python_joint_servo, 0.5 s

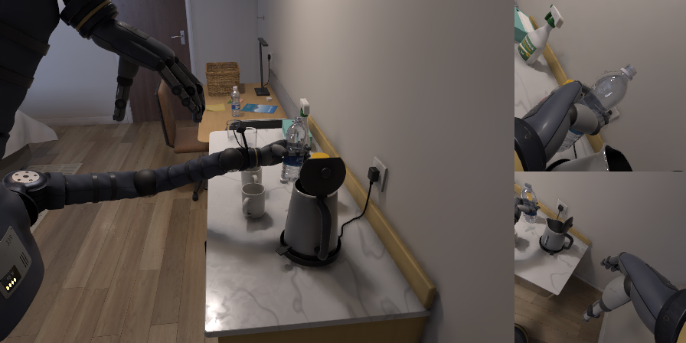R joints 145 3 -79 22 -94 111 -159, 520 -122 522, 0 0 -100, 100 0 0, 96, tips 15 -12 123, 21 106 124, 4 106 125, -13 107 122, -28 104 102. L joints 73 28 -44 61 4 -35 137, 860 276 244, 87 -50 0, -50 -87 0, 11, tips 21 -37 121, 20 -70 124, 3 -57 128, -12 -59 120, -28 -69 109. Torso joints 560. Camera 615 -645 697, 10 87 -48, 99 -11 0
right.servo_j([2.527, 0.048, -1.378, 0.391, -1.640, 1.936, -2.782])
right.gripper.move(0.096)
right.move_thumb(0.015, -0.012, 0.123)
right.move_index(0.021, 0.106, 0.124)
right.move_middle(0.004, 0.106, 0.125)
right.move_ring(-0.013, 0.107, 0.122)
right.move_little(-0.028, 0.104, 0.102)
left.servo_j([1.280, 0.482, -0.774, 1.063, 0.061, -0.614, 2.393])
left.gripper.move(0.011)
left.move_thumb(0.021, -0.037, 0.121)
left.move_index(0.020, -0.070, 0.124)
left.move_middle(0.003, -0.057, 0.128)
left.move_ring(-0.012, -0.059, 0.120)
left.move_little(-0.028, -0.069, 0.109)
torso.move(0.560)

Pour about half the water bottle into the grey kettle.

right.servo_j([2.528, 0.055, -1.377, 0.404, -1.639, 1.938, -2.775])
left.servo_j([1.283, 0.484, -0.777, 1.068, 0.069, -0.621, 2.387])
left.gripper.move(0.000)
left.move_thumb(0.019, -0.065, 0.110)
left.move_index(0.021, -0.068, 0.124)
left.move_middle(0.005, -0.037, 0.120)
left.move_ring(-0.012, -0.058, 0.119)
left.move_little(-0.027, -0.067, 0.109)
